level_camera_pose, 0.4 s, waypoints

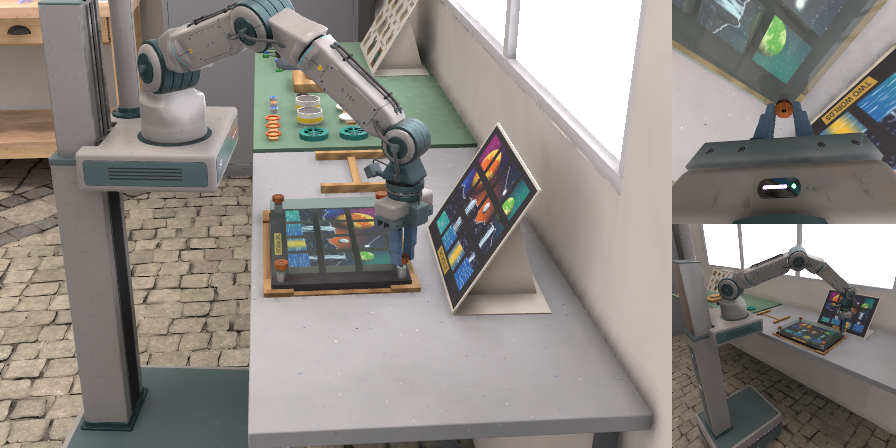R 124 760 1532, 0 100 0, 71 0 70, 25. Base. Camera 822, 0 41 91, 100 0 0
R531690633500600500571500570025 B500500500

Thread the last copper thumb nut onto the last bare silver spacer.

R531691633500600500587500550015
